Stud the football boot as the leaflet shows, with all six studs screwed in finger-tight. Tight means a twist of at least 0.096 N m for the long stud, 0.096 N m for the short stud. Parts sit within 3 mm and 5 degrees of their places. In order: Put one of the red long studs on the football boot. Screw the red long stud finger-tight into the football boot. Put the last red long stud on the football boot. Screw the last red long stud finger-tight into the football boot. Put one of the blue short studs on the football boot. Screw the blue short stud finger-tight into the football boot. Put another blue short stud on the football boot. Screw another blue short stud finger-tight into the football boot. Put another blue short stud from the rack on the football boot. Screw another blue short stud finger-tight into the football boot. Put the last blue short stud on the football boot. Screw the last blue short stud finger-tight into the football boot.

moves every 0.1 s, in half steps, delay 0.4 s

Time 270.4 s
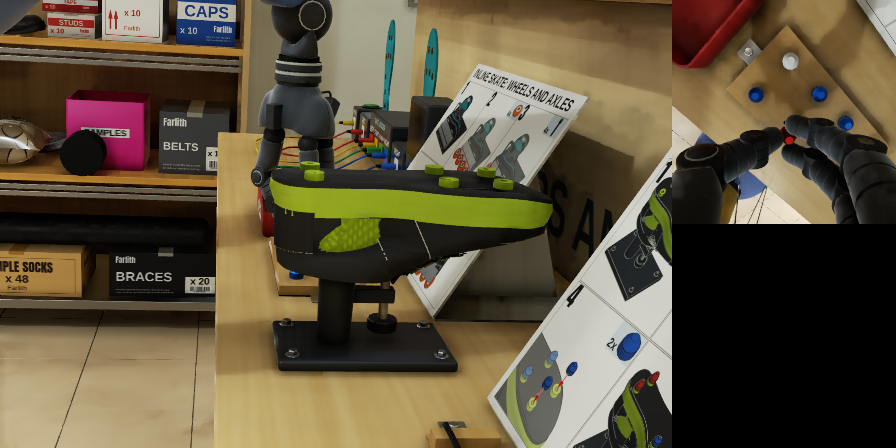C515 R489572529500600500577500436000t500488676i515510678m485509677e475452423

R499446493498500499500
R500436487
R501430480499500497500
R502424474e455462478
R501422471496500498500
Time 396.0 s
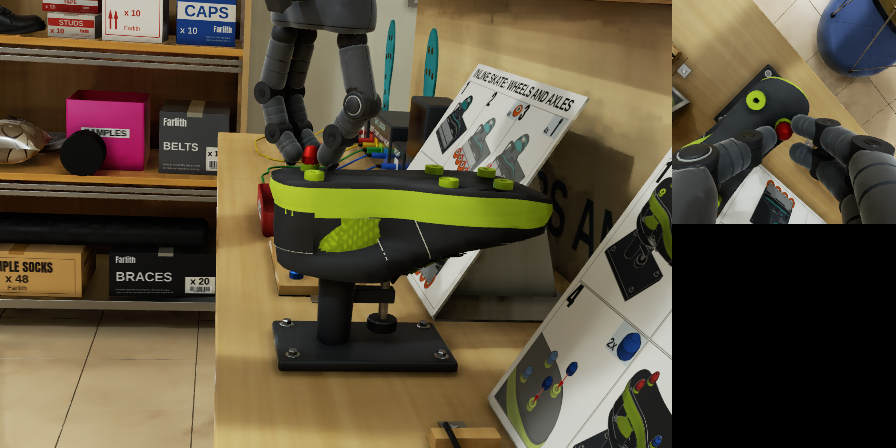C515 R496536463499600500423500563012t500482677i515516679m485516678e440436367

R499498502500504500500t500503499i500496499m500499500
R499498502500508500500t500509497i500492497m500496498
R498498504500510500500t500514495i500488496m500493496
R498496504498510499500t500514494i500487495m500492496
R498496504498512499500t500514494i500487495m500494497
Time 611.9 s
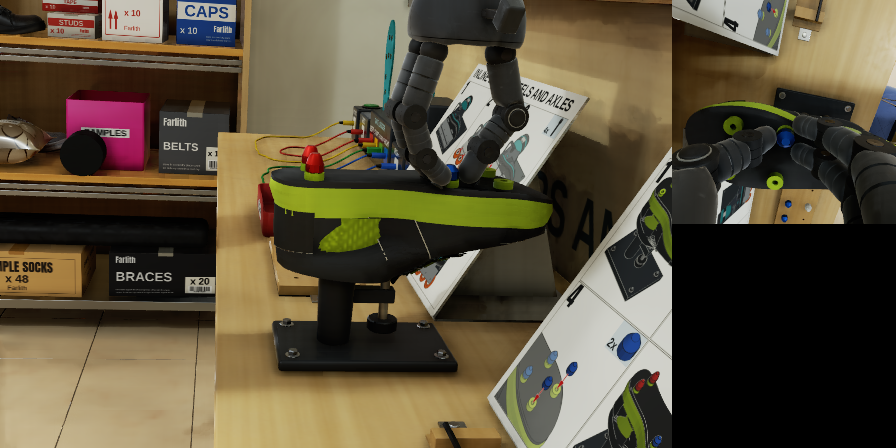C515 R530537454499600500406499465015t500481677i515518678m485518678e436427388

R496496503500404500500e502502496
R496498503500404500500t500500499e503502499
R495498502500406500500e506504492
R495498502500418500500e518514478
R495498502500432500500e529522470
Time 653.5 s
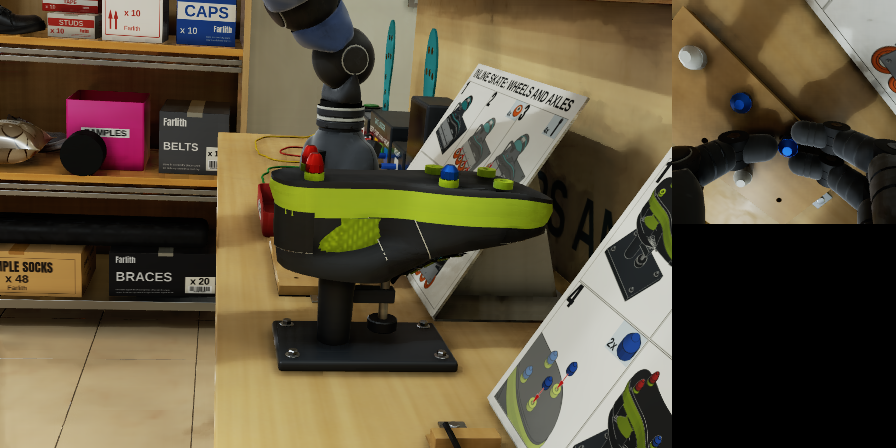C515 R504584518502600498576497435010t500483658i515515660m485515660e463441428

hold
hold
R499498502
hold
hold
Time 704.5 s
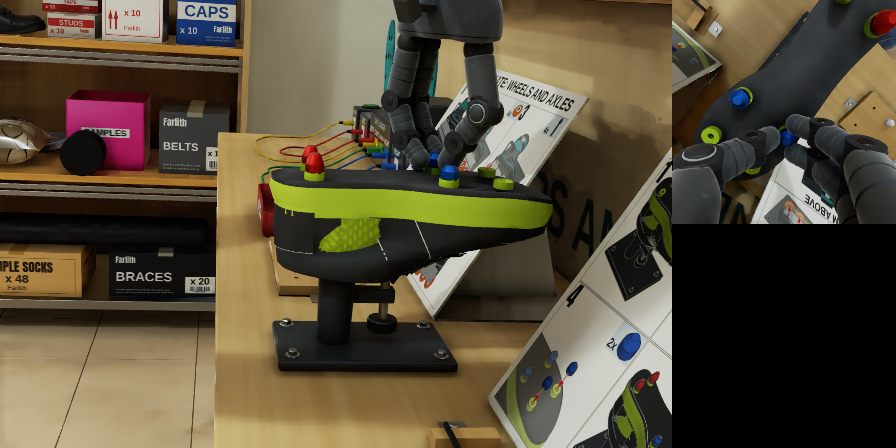C515 R528536468500600501435500576004t500485677i515511678m485511677e463449378

R492498503500596500500e511512496
R494498504500592500500e495496502
R493498505500588500500e490490506
R493498505500580500500e480478513
R496498504500566500500e471470514
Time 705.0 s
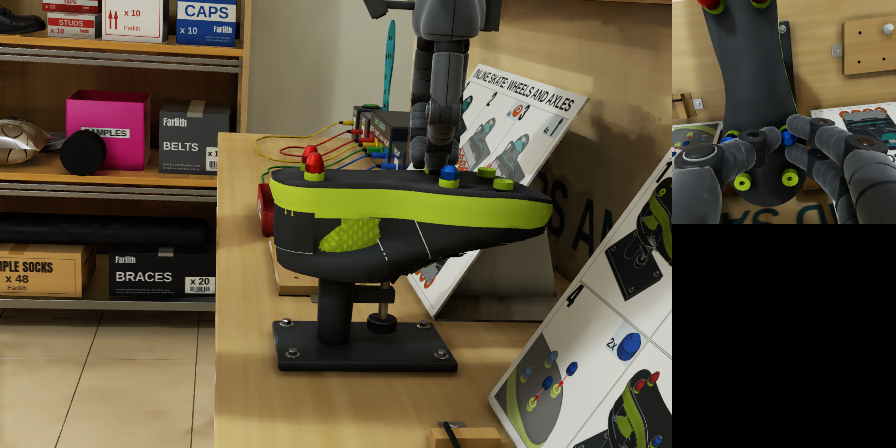C515 R527536468500600500513500599004t500486677i515512678m485512678e463448378

R496498504500550500500e479478512
R496498503500534500500e487488507
R498498504500516500500
Rt500506498i500495498
hold
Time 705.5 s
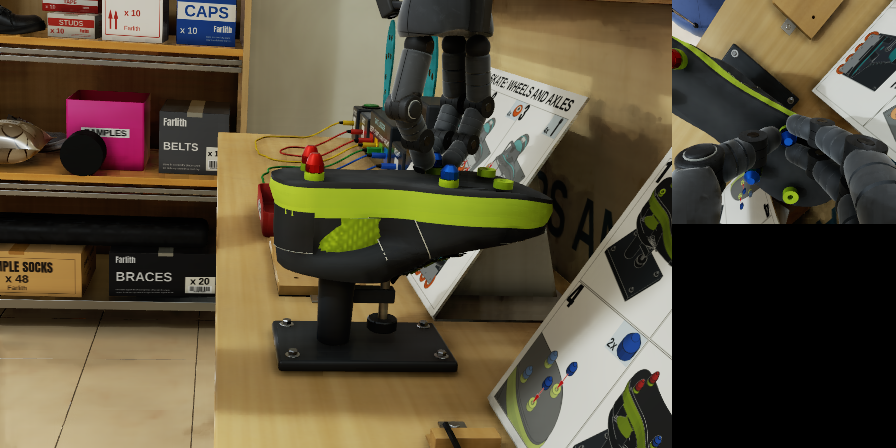C515 R526536469500600500575500566004t500486677i515512679m485512678e458444380

R497498501t500507497
Rt500505498i500496498m500497499
Rt500501500i500499500m500499500
Rt500499500i500501500m500501500
Rt500497500i500502500m500502500
Rt500496500i500504500m500504500
Rt500496500i500505500m500505500
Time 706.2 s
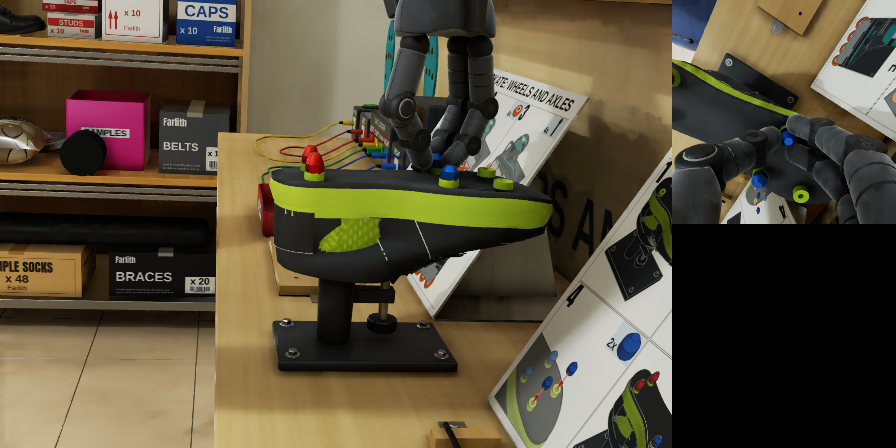C515 R526536469500600500582500558005t500485677i515512679m485513678e456442381

hold
Ri500504500m500503500
R498498504500498500500m500501500
R498498504500488500500
R497496501500472500500e495496502
R497496501500454500500i500500499
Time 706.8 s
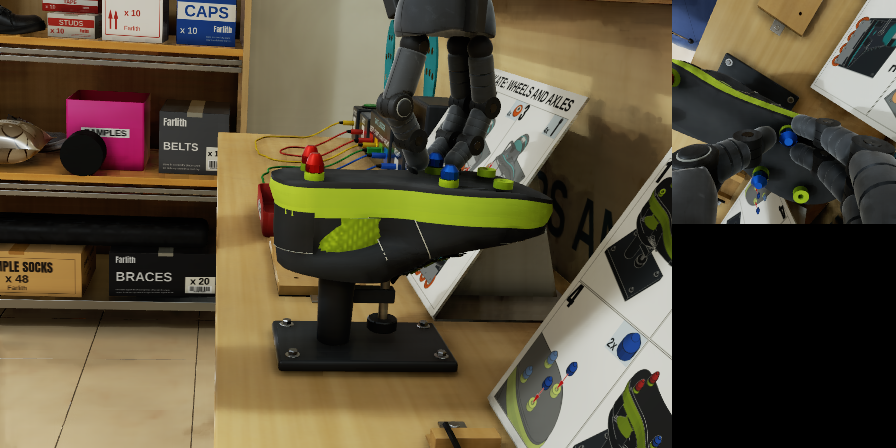C515 R526537469500600500581500558014t500481677i515517679m485518678e456442381

R497496501500438500500e486488506
R500498500500420500500i500499500
R500498500500406500500e478480513
R499498502501400498500
R499496502501398498500e474480516
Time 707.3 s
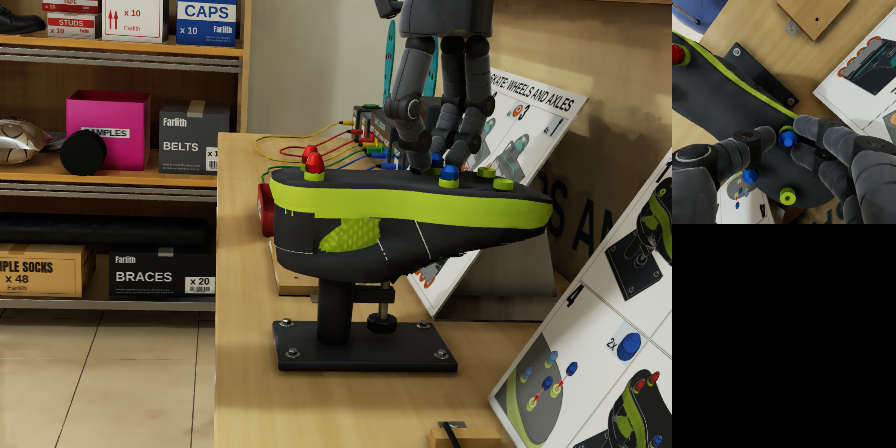C515 R526537469500600500564500576016t500480677i515519678m485518678e455441382

R500496500500398500500
R501496503500398500500e475478523
R500496504501400498500
R500498504501400498500e474478525
R499498502500400500500
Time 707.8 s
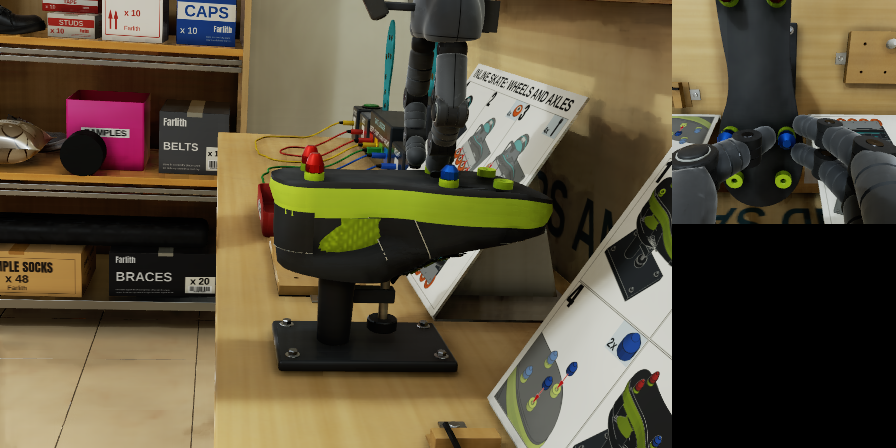C515 R527537468500600500483500598015t500480677i515518678m485518678e449436386

R498498504500400500500
R498496504501400498500e473482527
R500498504501398498500
R498496504501400498500
R498496504501404498500e486490520
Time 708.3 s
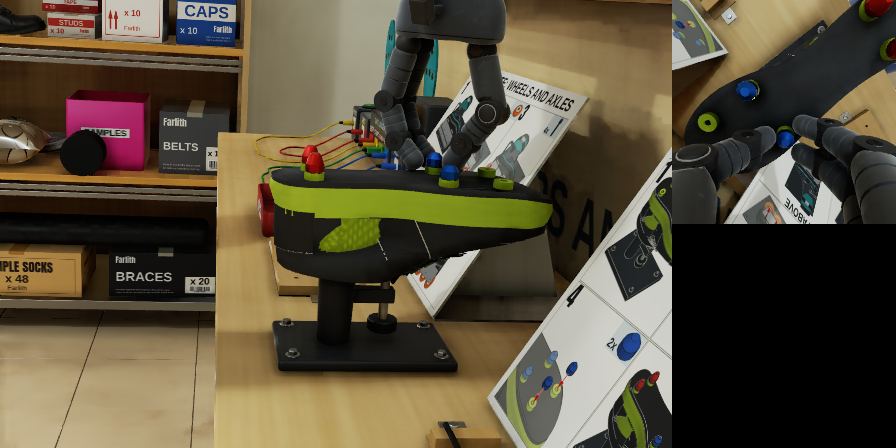C515 R527537468499600500411499546015t500480677i515518678m485518678e441429393

R498496504501404498500e494496508
R496498503500404500500e501500503
R496498503500404500500e504502500
R496496503501404498500e504502497
R496496503501404498500e504502497
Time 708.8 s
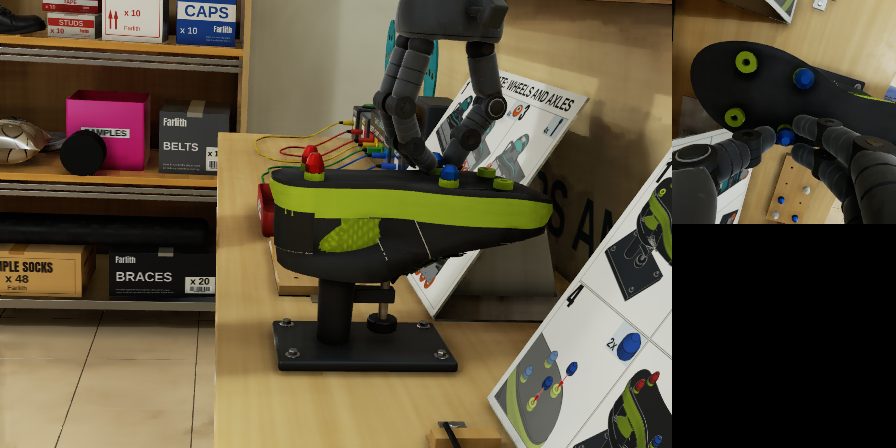C515 R528536469500600500409500458015t500480677i515518678m485518678e434425400

R496496503500404500500e504502500
R496498503500404500500e504502500
R496498503500404500500e503502499
R495498502500412500500e512506490
R495498502500424500500e525514477
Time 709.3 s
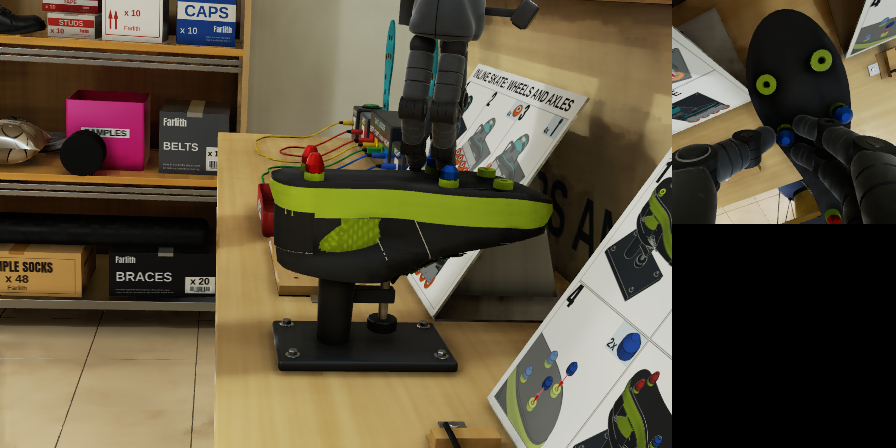C515 R528536469500600500476500403015t500480677i515518678m485518678e433424400

R497498501500440500500e529518472
R497498501500458500500e527518478
R496498503500476500500e522514482
R496496503498490499500e520512487
hold
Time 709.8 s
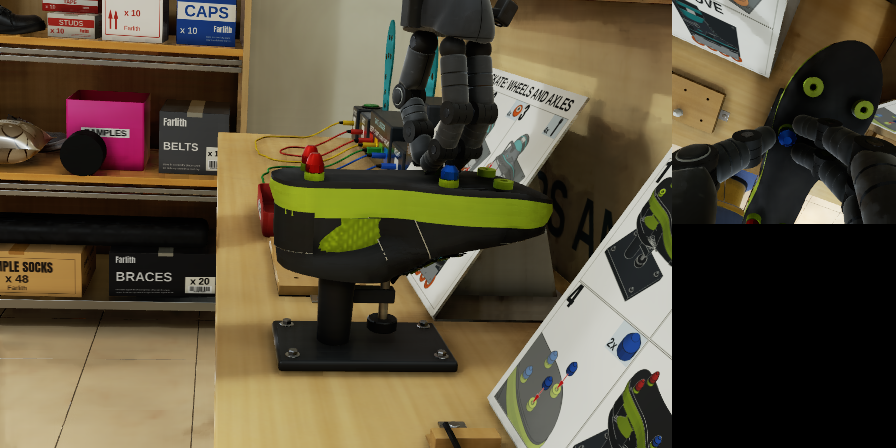C515 R527537470500600500551500414015t500480677i515518678m485518678e435425398

R497498501500500500500
hold
hold
Rt500502500i500499500
Rt500506500i500494500m500496501
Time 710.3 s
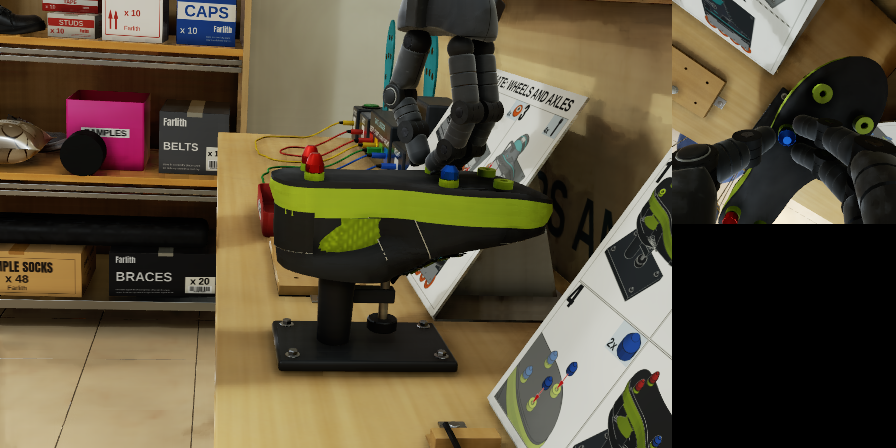C515 R527536470500600500564500423015t500480677i515518678m485518678e440428394

Re514510494
R499498502t500506500i500494500m500495500
R499498502t500500499i500499499m500494499
R499496502500508500500m500494499
R499498502500520500500m500494500
R499498502500536500500t500501500i500499500m500499500
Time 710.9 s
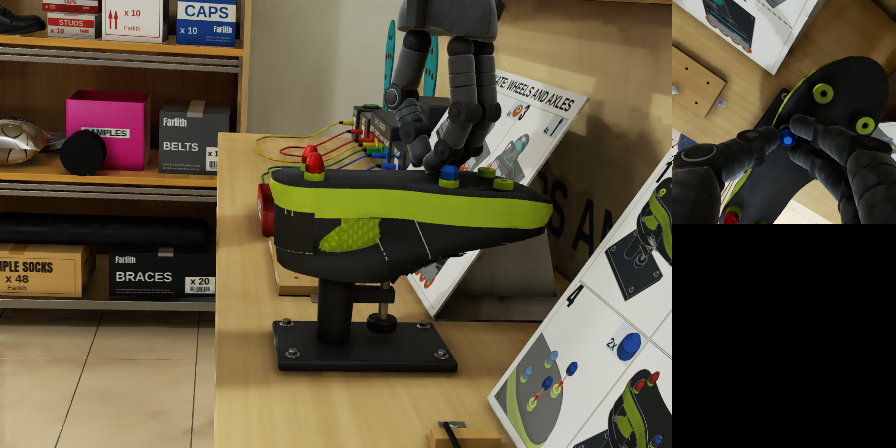C515 R527536470500600500564500423008t500484677i515515679m485516679e440429393

R499496502498554499500t500505499i500497500m500498499
R499496502498572499500t500508497i500495498m500496497
R499498502500588500500t500509497i500495498m500495497
R501498503500598500500i500495498m500494498
R502496501500602500500m500495498
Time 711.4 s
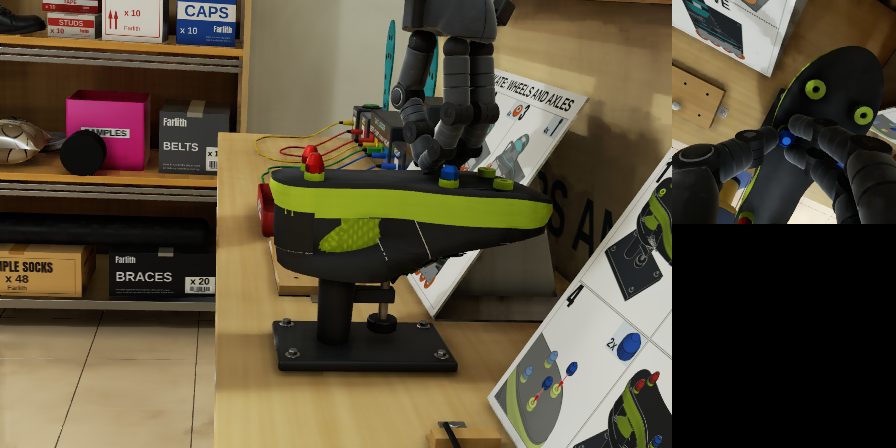C515 R527536470500600501548501412007t500483677i515514678m485512679e442430391

R500496500500602500500e532524485
R500498500499602502500t500508497
R498498499499602502500
R498498499500602500500e527524487
R498498499498600499500
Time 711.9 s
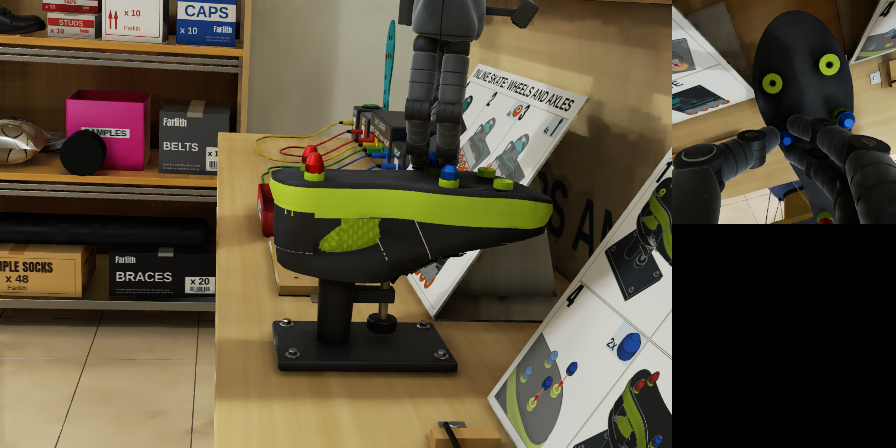C515 R528536470500600501467501406005t500485677i515512678m485511678e450436386

R498496499499600502500
R499498497499602502500e526524488
R496498498500602500500
R495498497498600499500
R495498497499600502500e521520490
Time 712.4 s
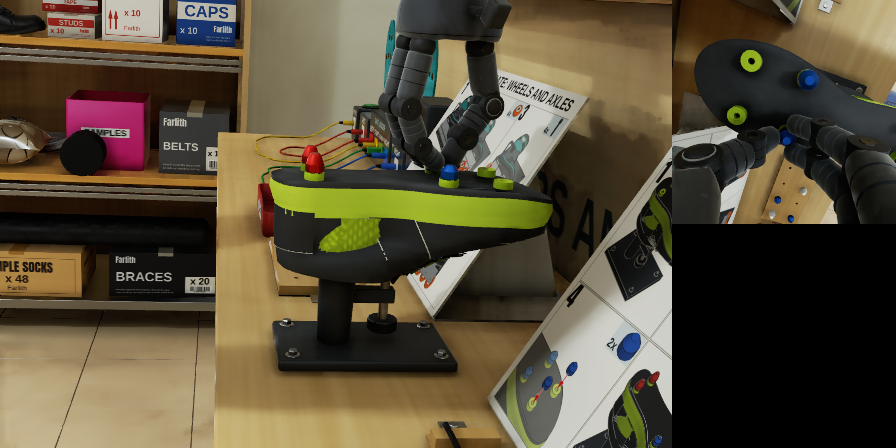C515 R528536469500600500405500470004t500485677i515512678m485511678e457442382

R494498499499598502500
R494498499499594502500e512512495
R494498499500590500500e505506498
R493498501500588500500e499498502
R493498501500588500500e493490505
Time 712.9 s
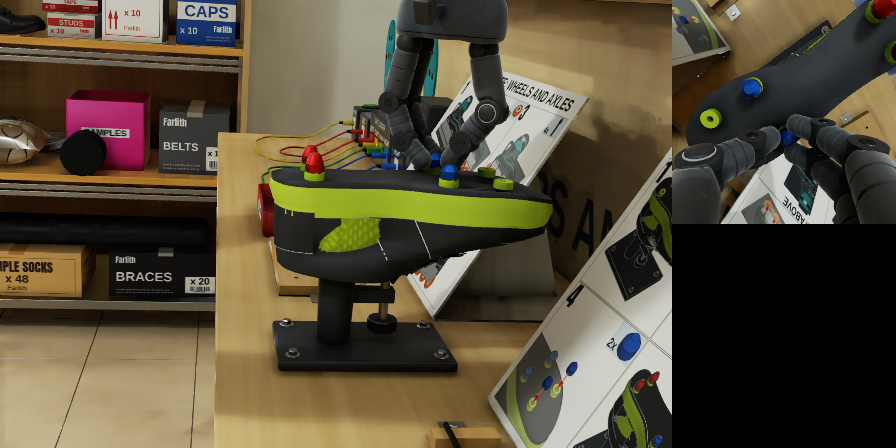C515 R528536468500600501419500559004t500485677i515512678m485511678e462448378

R494498504499592502500
R494498504500598500500e513512497
R496498503500596500500e499498502
R496496504500592500500e492492507
R497496505500582500500e486484511
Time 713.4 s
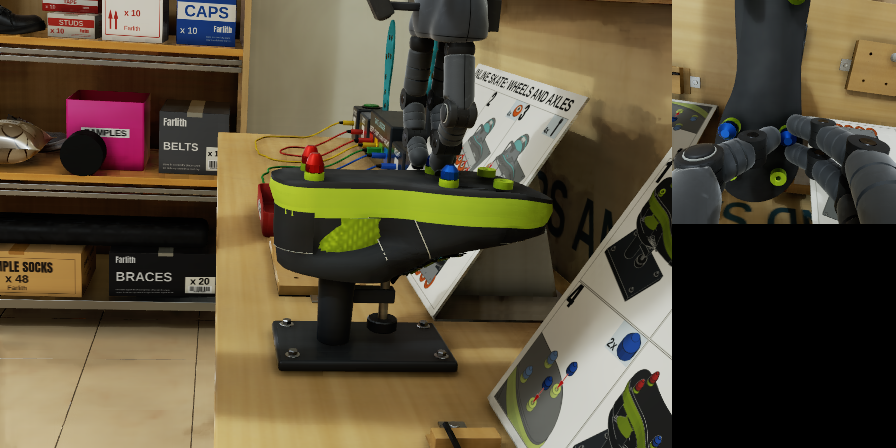C515 R527536468500600500488500599004t500485677i515511678m485513678e462448378

R498498504500572500500e471472517
R498496504500556500500e475474514
R498496504500542500500e482484509
R499496502500524500500
R499496502501510498500
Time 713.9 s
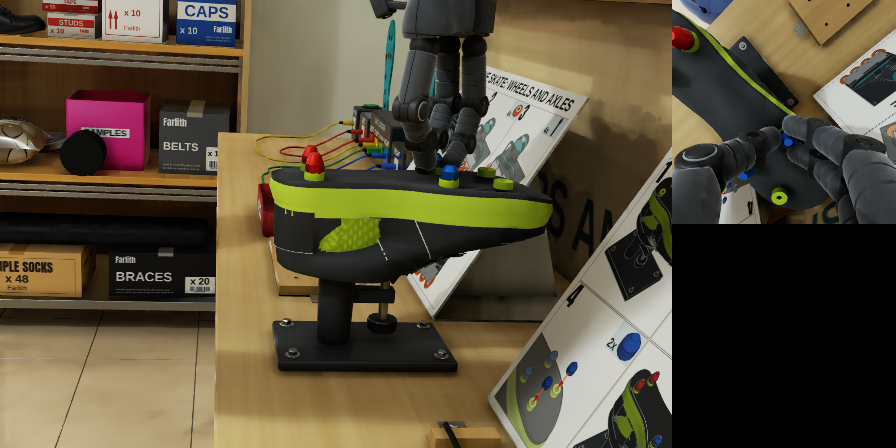C515 R526537469500600500564500577002t500486677i515507676m485514679e461447379

R499498502500494500500
hold
hold
hold
hold
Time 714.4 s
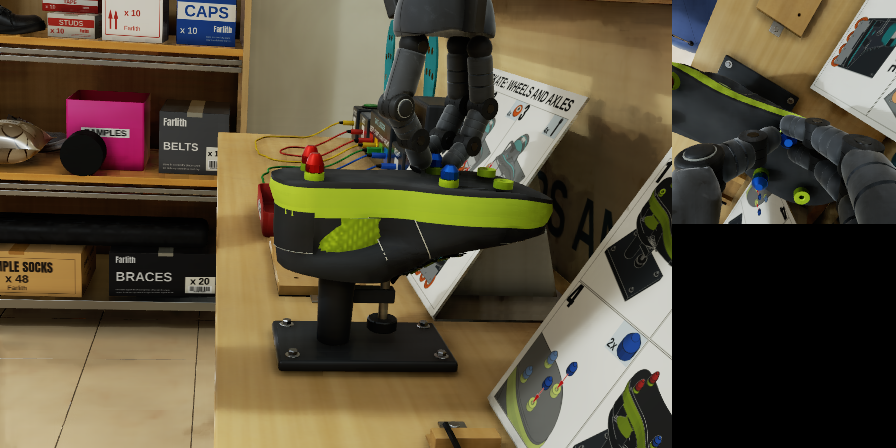C515 R526537469500600500582500557002t500486677i515505675m485515679e457443381

Rt500503499i500501501m500495499
Rt500499500i500500499m500499500
Rt500498500i500502500m500502500
Rt500497500i500504500m500503500
Rt500497500i500505501m500504500
Rt500493500i500512502m500507500
Rt500495500i500516503m500506499
Ri500516503m500503499
Ri500509502m500500499
Ri500502501
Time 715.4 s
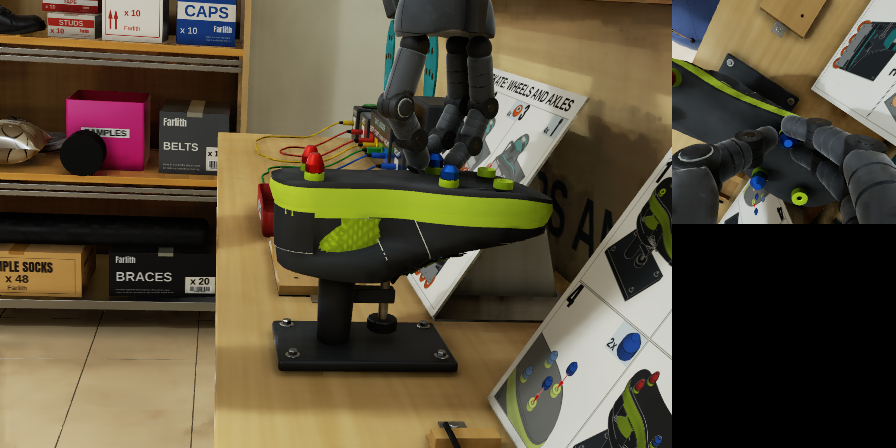C515 R526537469499600500580501559008t500482677i515507675m485518679e457442381

R497498501500498500500i500498500m500499500
R497498501500494500500
R497498501500488500500
R499498502500482500500
R502498501500478500500
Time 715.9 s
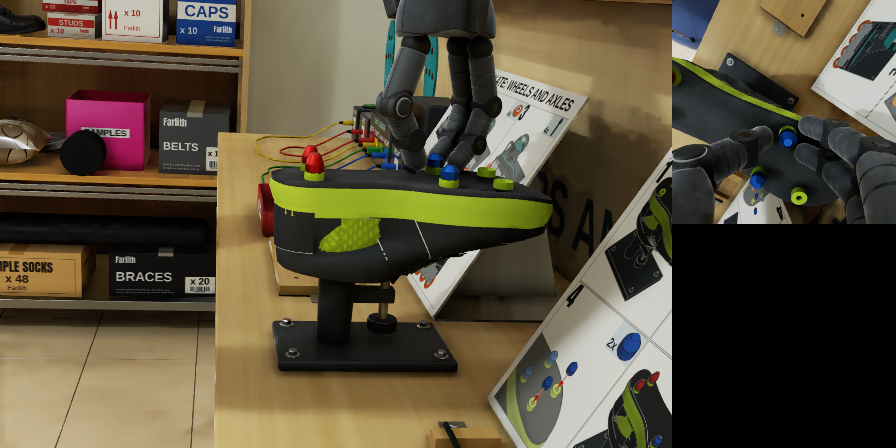C515 R526537469499600500580501560022t500478677i515523678m485522678e457442381

R502498501500472500500
R502496501500466500500
R502496501501464498500
R502496501501462498500
R502498501500460500500e493492510
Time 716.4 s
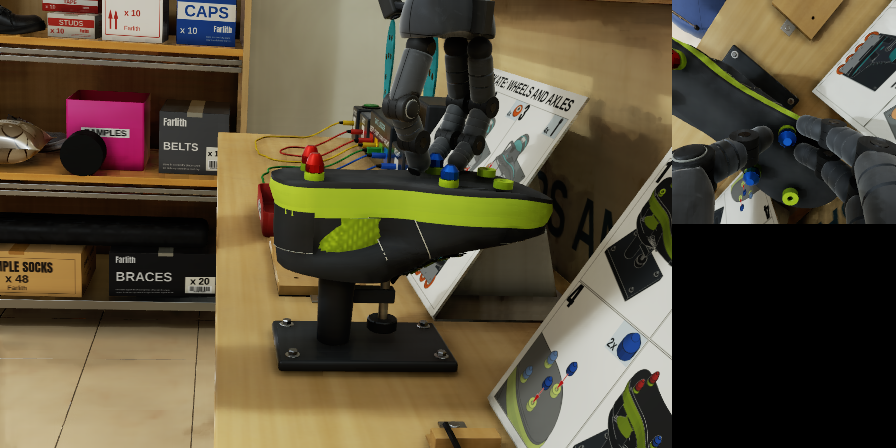C515 R527537469499600500570501571021t500478677i515521678m485521678e456442382

R503496504500460500500
R504496504500462500500
R503496504500464500500
R503498504500466500500
R501498503501470498500
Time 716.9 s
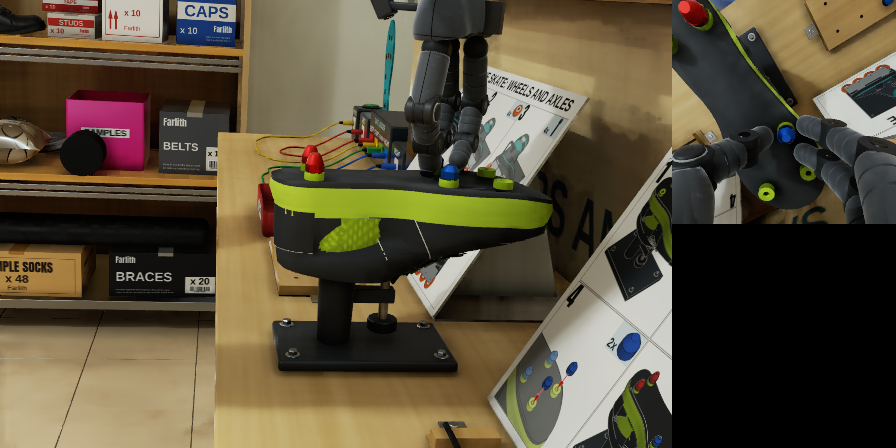C515 R528537468499600500542500591021t500478677i515521678m485521678e455440383

R500498504501474498500e494492508
R498498504498480499500
R498496504498486499500
R498496504500492500500
hold
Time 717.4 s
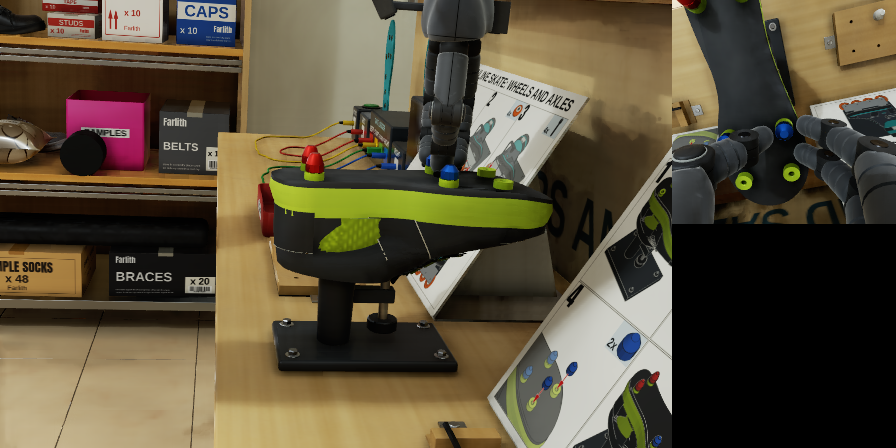C515 R529537469499600501512500599021t500478677i515521678m485521678e453439385

hold
Rt500505500i500495500m500496500
Rm500495500
Rt500506500i500495500m500495500
Rt500501500i500494500m500495500
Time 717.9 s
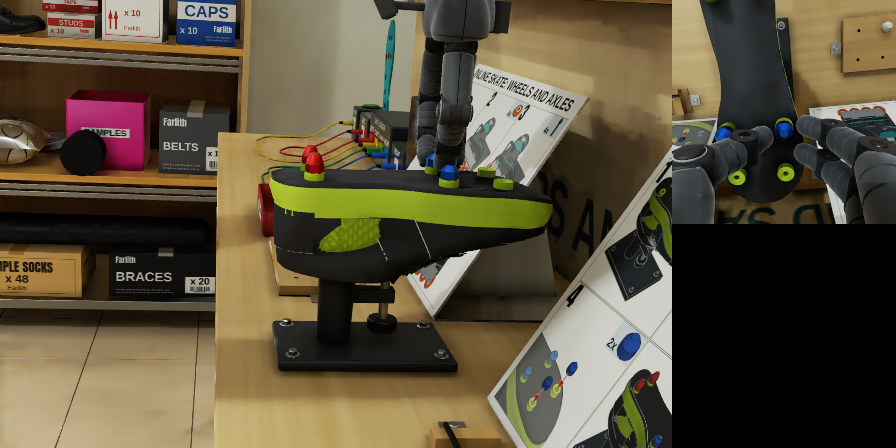C515 R529537469499600500503500600021t500478677i515521678m485521678e452437387

Ri500495500m500495500
Ri500499500m500495500
Ri500500499m500494500
Rm500494500
Rt500502499i500498499m500499499
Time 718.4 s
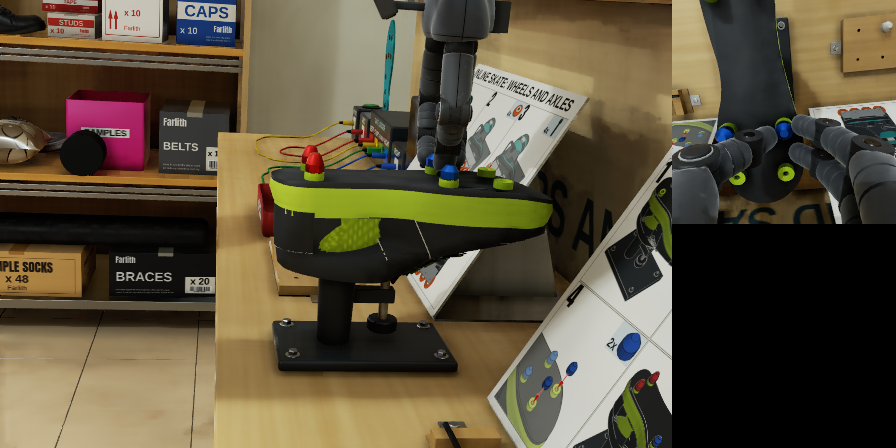C515 R529537469499600500503500600012t500482677i515516679m485515678e452437387

Rt500509496i500492497m500496497
Rt500516493i500486495m500491495
Rt500521491i500482493m500487494
hold
Rm500495498
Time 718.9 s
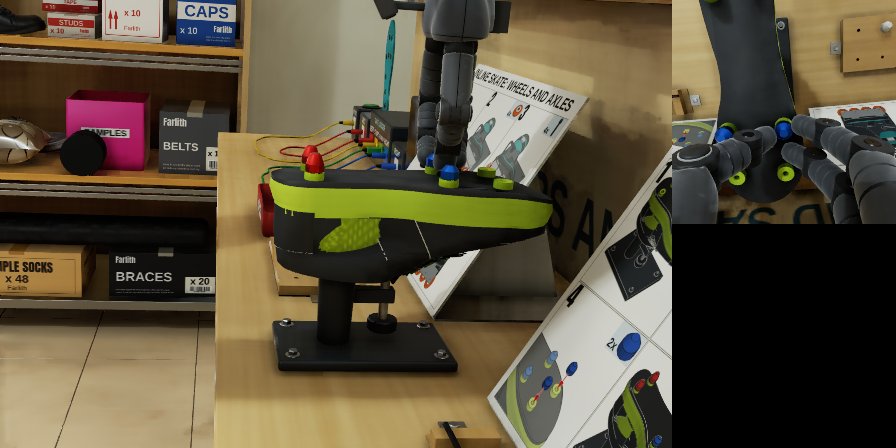C515 R529537469499600500503500600009t500481677i515516678m485509678e452437387

R498496504t500518492i500482493
hold
R498496504500502500500
R496496503500506500500
R496496503500510500500
R498496504498510499500
R498496504498510499500
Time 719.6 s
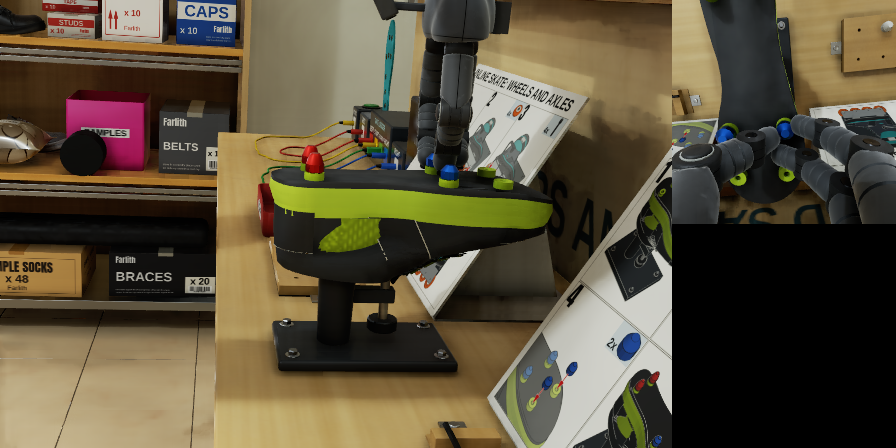C515 R529537469499600500503500600000t500485676i515515678m485498673e452437387

R498496504501510498500
R496496503501508498500
R496496503500508500500
R498496504500510500500
R498496504500510500500
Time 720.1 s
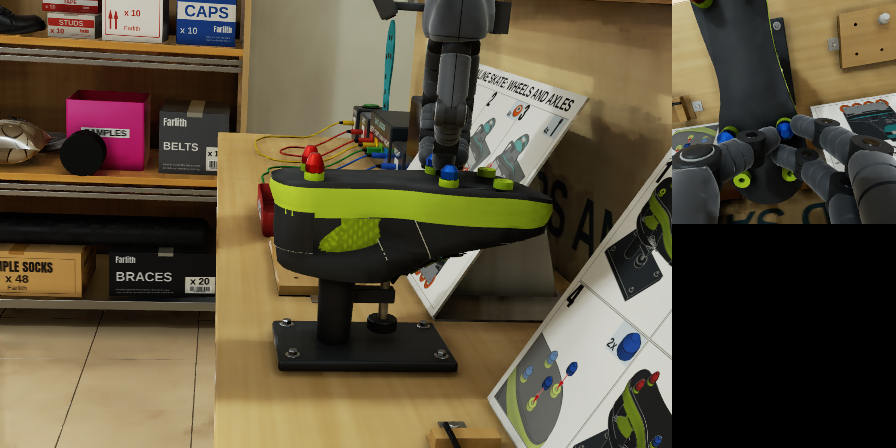C515 R529537469499600500511500599000t500485676i515515678m485498673e452438387

R496496503500510500500
R498496504500510500500
R499496502500508500500
R498496504500506500500
R498496504500506500500
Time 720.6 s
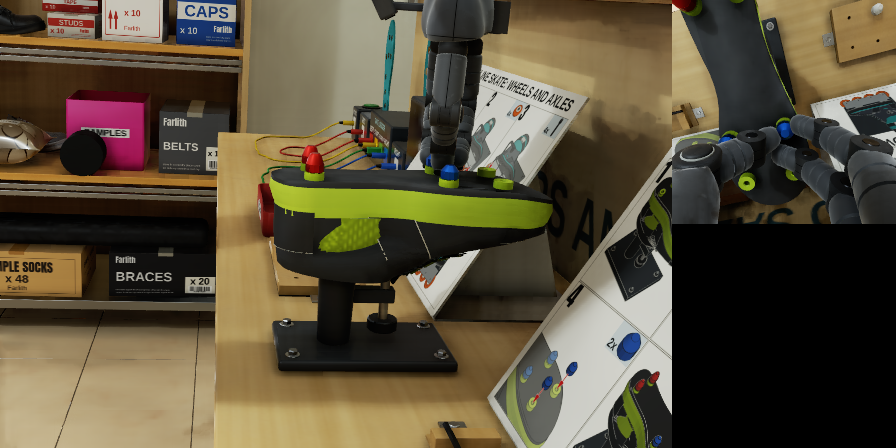C515 R529537469500600500519500598000t500485676i515515678m485498673e453438385

hold
R496496503498504499500
R496496503498504499500
R498496504500504500500
R498496504500504500500
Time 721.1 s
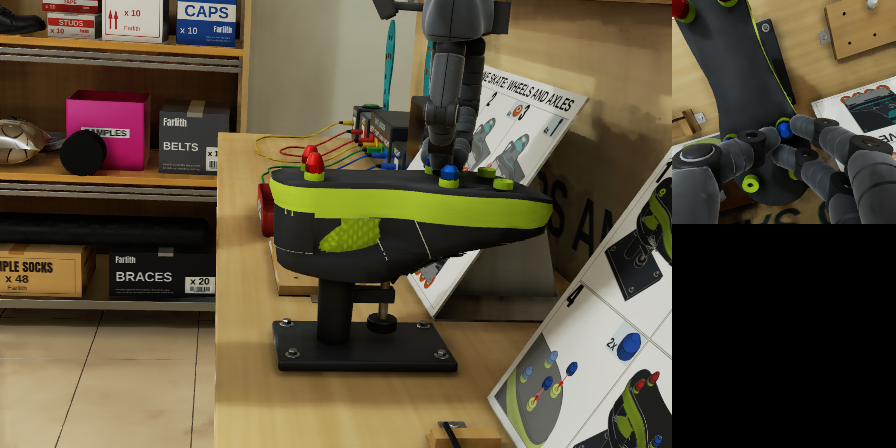C515 R529537468499600501524500597000t500485676i515515678m485498673e454439385

R496496503500504500500
R498496504500506500500
hold
R498496504500504500500
R498496504500506500500t500517492i500481492
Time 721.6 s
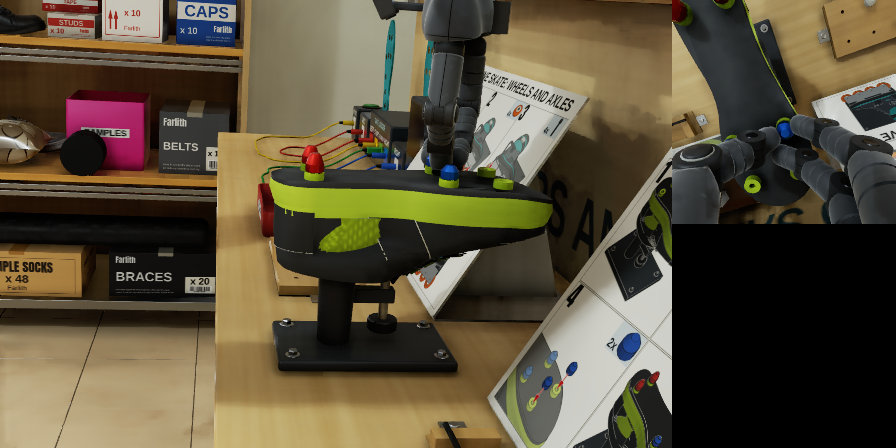C515 R529537468499600500527500596000t500485676i515515678m485498673e454439385

R497498501500500500500
hold
hold
hold
hold
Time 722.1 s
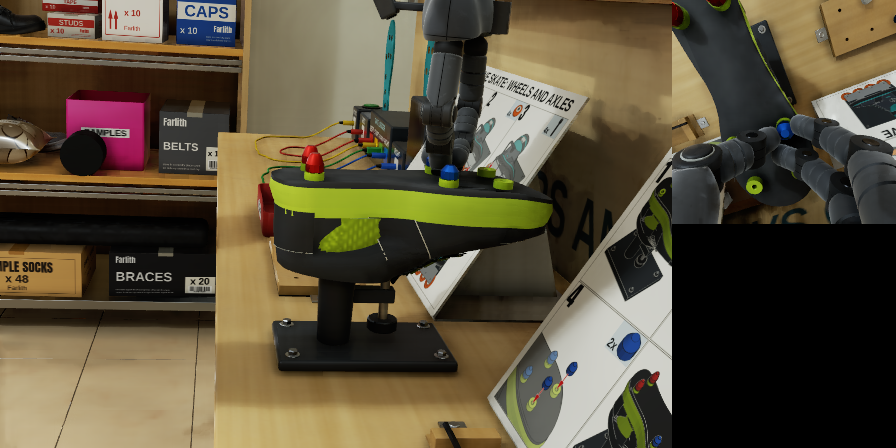C515 R529537468499600500530500595000t500485676i515515678m485498673e454440384

hold
R498496504498504499500
R499498502498506499500
R499498502500506500500
R497498501500506500500
R497498501500508500500
hold
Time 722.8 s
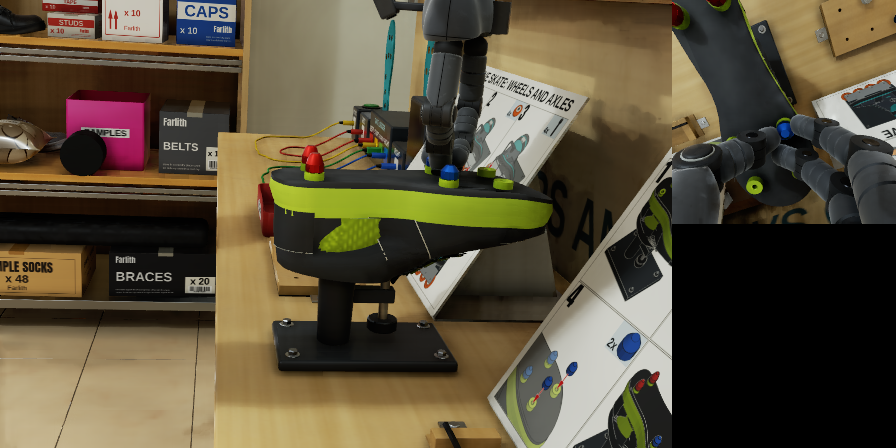C515 R529537468499600500530500595000t500485676i515515678m485498673e454440384

hold
R497498501498502499500
R497496501498504499500
hold
hold
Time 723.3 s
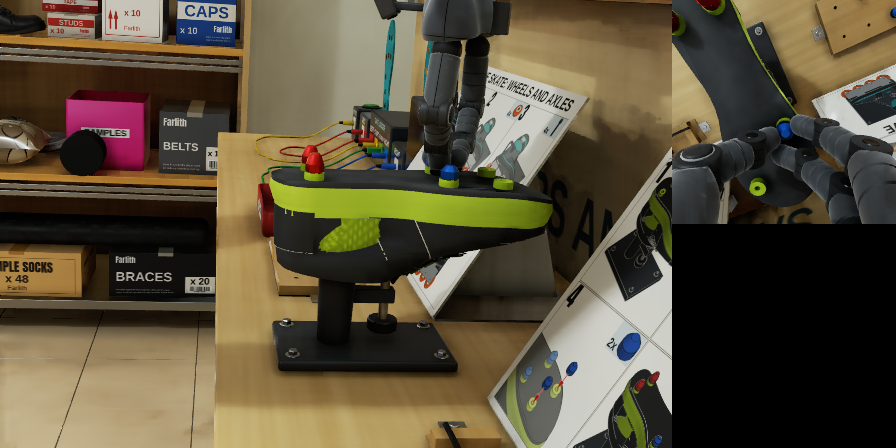C515 R529537468499600501534500594000t500485676i515515678m485498673e455440384

R499498502500504500500
hold
hold
hold
R497496501500504500500
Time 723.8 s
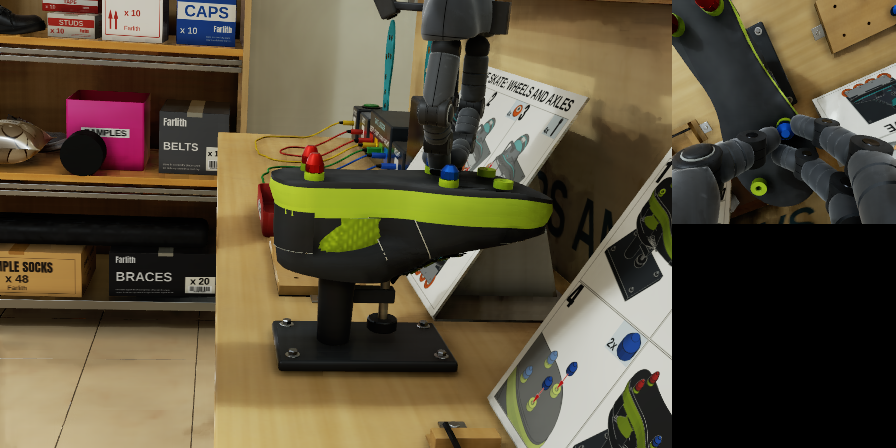C515 R529537468499600500536500593000t500485676i515515678m485498673e455440384

hold
hold
R498496504498502499500t500516493i500481492
R498496504498504499500
hold
R497498501
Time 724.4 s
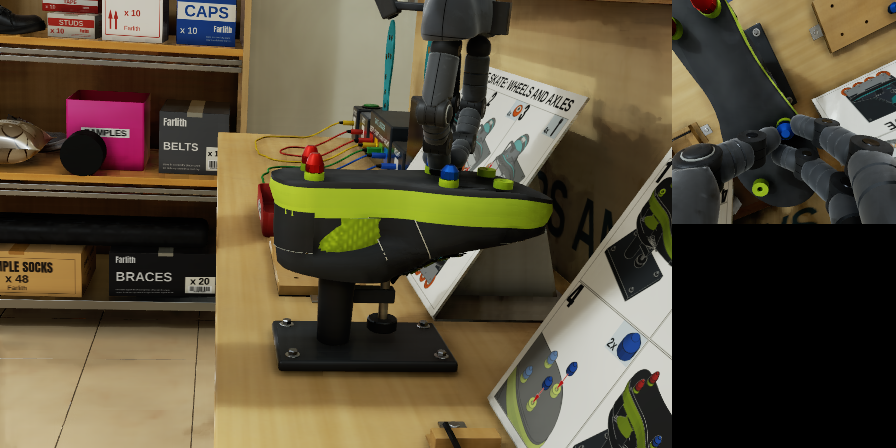C515 R529537468499600501538500593000t500485676i515515678m485498673e455441383

R497498501500502500500
R497498501500504500500
Ri500480491
hold
R499496502498504499500
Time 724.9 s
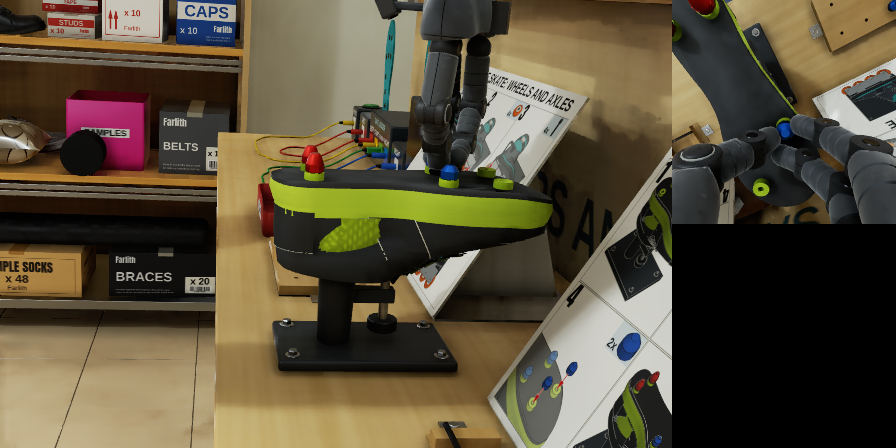C515 R529537468499600500539500592000t500485676i515515678m485498673e455440384

hold
hold
hold
Rt500508497i500490496m500499500
Rt500499500i500499500m500499500
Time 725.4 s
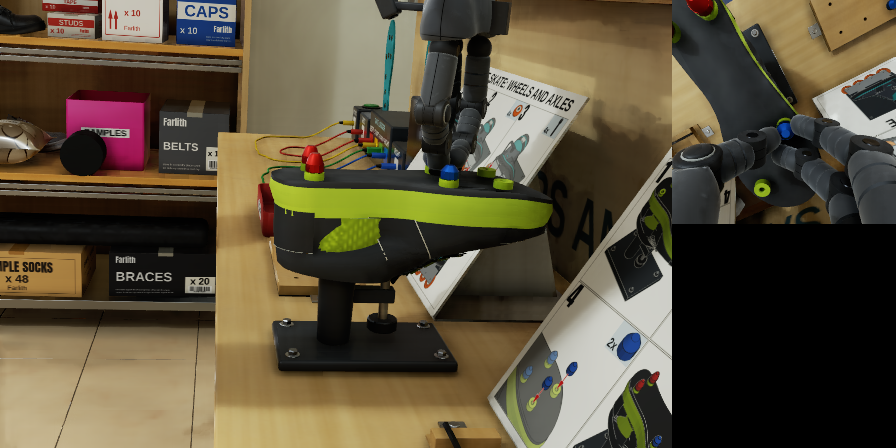C515 R529537468499600500541500591000t500485676i515515678m485498673e455441384

Rt500498500i500501500m500502500
Rt500497500i500502500m500503500
Rt500497499i500503499m500505500
Rt500492500i500507499m500515502
Ri500507499m500517503
R496498503t500496501i500504500m500516504
Ri500500501m500511503
Ri500499500
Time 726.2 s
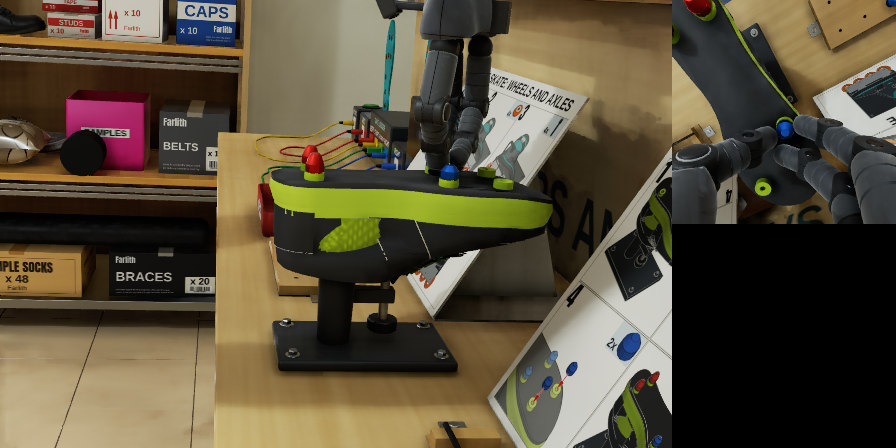C515 R529537468499600500542501591007t500481676i515519678m485502673e455440384

hold
Ri500499500m500502501
R499494502
R497492501
R497488501
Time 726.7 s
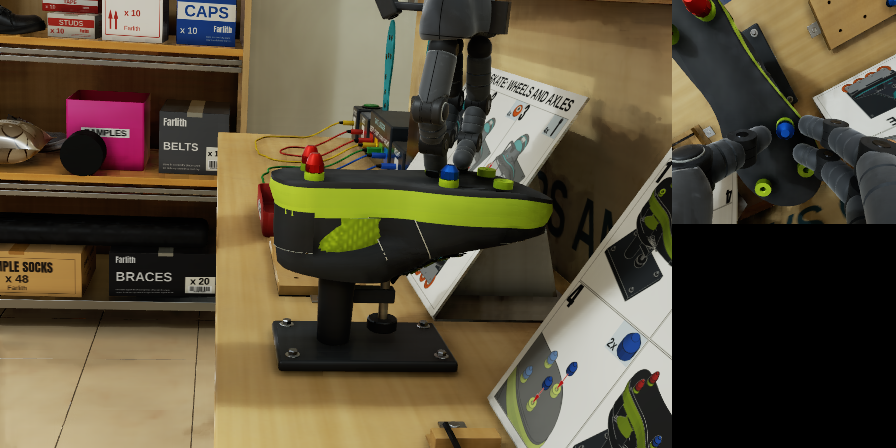C515 R529537468499600500542501591024t500476677i515523678m485521677e455440384

R496482503
R496476503
R496472503e488490505
R496470504
R495470506
R496472509
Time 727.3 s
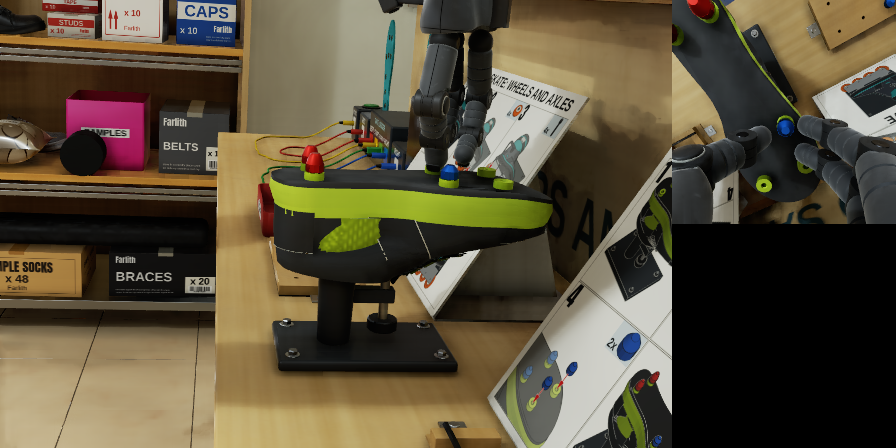C515 R529535468499600500542501591024t500476677i515523678m485522678e455440384

R495476511
R494480513
R495484511
R496490507
R498494504
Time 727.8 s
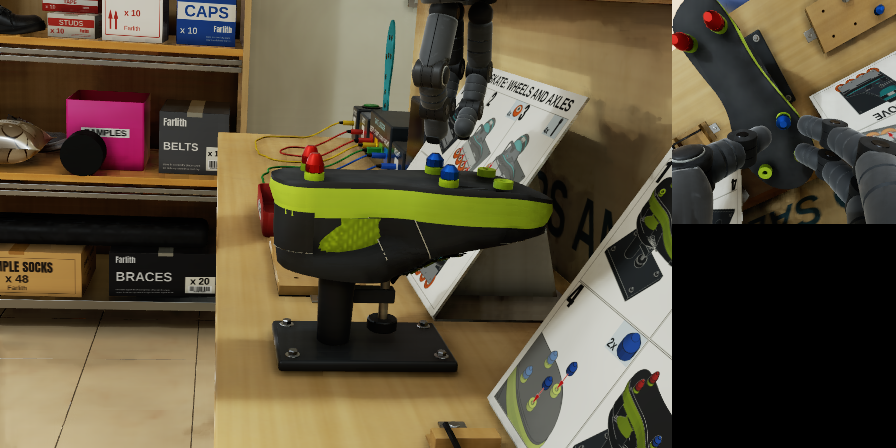C515 R528528469499600500542500591024t500476677i515523678m485522678e451437387

hold
hold
hold
Rt500497501i500503501m500504501
Rt500480506i500519505m500520505
